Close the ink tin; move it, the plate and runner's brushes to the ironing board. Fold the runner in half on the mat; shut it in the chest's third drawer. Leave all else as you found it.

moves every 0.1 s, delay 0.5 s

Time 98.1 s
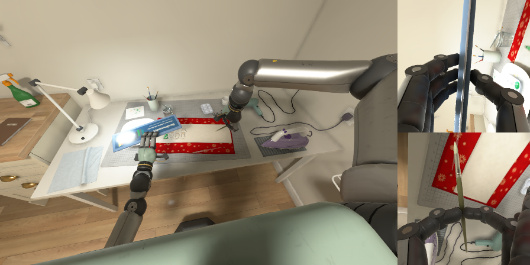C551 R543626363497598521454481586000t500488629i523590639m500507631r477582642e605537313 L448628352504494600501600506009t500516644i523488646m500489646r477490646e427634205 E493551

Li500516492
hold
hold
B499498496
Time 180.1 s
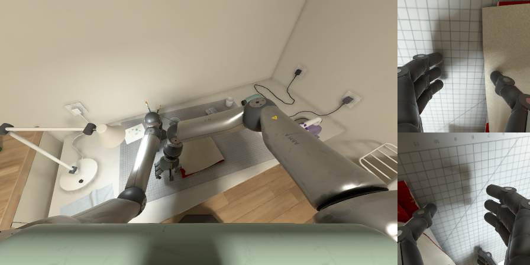C552 R457671315471595491408470474067t500453646i523539647m500538647r477538647e544567318 L443675359501600500596499528068t500547645i523463647m500461647r477462647e440628270 E500552

R502491499t500503500 L502494500t500489499i500505499m500505499r500505499
Lt500498500i500499500m500501500r500500499
Lt500499500i500498500m500499500r500498500
hold
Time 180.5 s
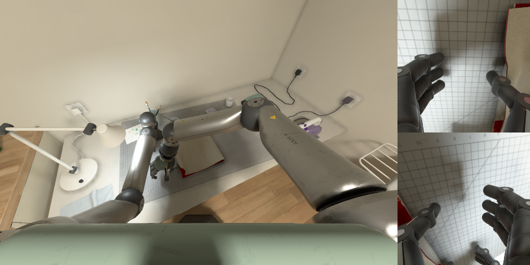C552 R453666314469595491409468474056t500459645i523534646m500533646r477533647e542567318 L439672358501600500596500528061t500542645i523465647m500464647r477465647e439629269 E500552

R501499499
hold
hold
L502499499
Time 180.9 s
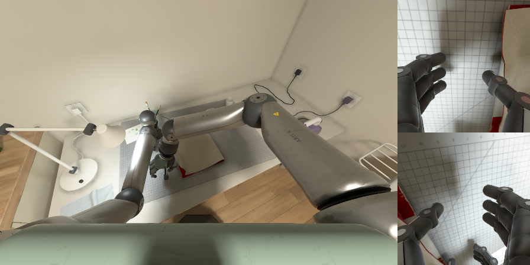C552 R453663314469595491409468474055t500462645i523535647m500535647r477535647e543564319 L439671358500600500596500528052t500536644i523466646m500466647r477466646e438629270 E500552

hold
hold
L501499499
hold
R505497500
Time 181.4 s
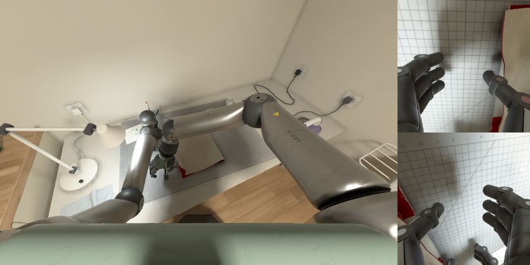C552 R453663314469595491409468474055t500462645i523535647m500535647r477535647e542564319 L439671358500600500596500528054t500537645i523464646m500465647r477464646e438629270 E500552

R514493504502502500500
R525488508504503500500
R537483512506505499500
R544480515507506499500e539482504 L501498499502500501500
R547478516507506499500e541479502 L501497499505500501500
R546478515507506499500e543479500 L501497500509500500500
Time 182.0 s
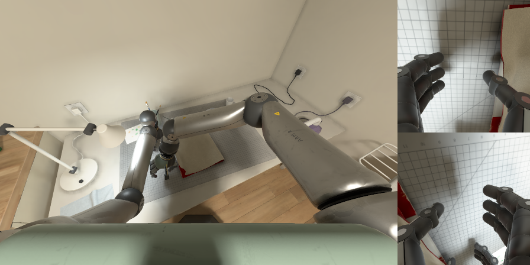C552 R454663314469595491409468474055t500462645i523535647m500535647r477535647e543564319 L439671358501600500596500528054t500537645i523464646m500465647r477464646e438629270 E500552

R546479515507506499500e542481497 L500496500514500500500
R546478516507506499500e540481495 L500493500517500500500
R546478515507506498500 L500493500517500500500
R547479515507506498500 L501494500517500500500
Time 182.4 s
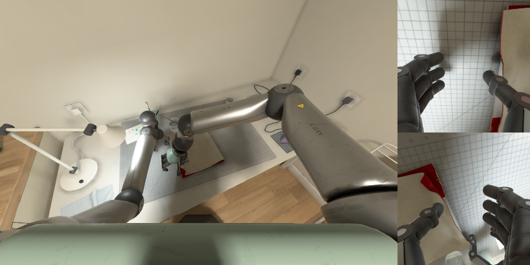C552 R470656321470595503407471479055t500462645i523535647m500535647r477535647e557558321 L439671358500600502596500528054t500537645i523464646m500465647r477464646e438629269 E500552

R546479516507506499500 L501495499518500500500
R545478517507506499500e538485484 L501494497518500500500
R545476517508507498500e536482482 L501493493518500500500
R541475517509506499500e533484481 L501491491518500500500e516503463
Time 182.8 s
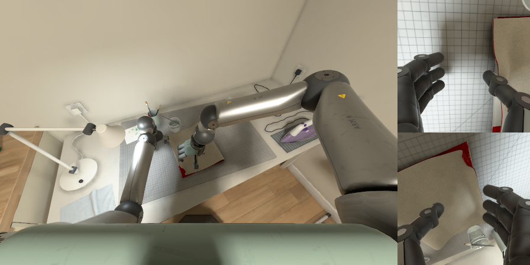C552 R490645328472595516405474484055t500462645i523535647m500535647r477535647e576549320 L439668359500597522596494527054t500537645i523464646m500465647r477464646e439633260 E500552

R534476515510505500500 L502492490518500500500e518501463
R530477515513504501500 L501492490518500501500e520498463
R524480513516503502500 L501492490518499501500e512497464
R520481511518502502500 L502492490518500500500e502496464
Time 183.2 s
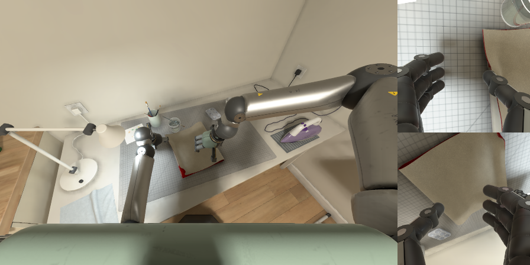C552 R510636336475593528403477491055t500462645i523535647m500535647r477535647e594542314 L439666360500588547596487524054t500537645i523464646m500465647r477464646e443636246 E500552

R518481511518501503500 L502492489518500499500e500495466
R517480512518501503500 L502492489518500500500
R516480512518501503500 L502492490517500500500
R515480512519501503500 L502493491516501500500
